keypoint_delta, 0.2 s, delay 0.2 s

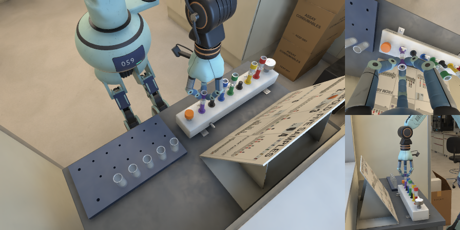R 66 465 380, 2 100 -2, 91 -1 41, 12, tips 0 -14 146, 11 6 146, -13 7 146. Base. Camera 592, -5 83 55, 100 5 0

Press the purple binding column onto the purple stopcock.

R500513500510500505490500495t500515492i480492488m522487485 B500500500
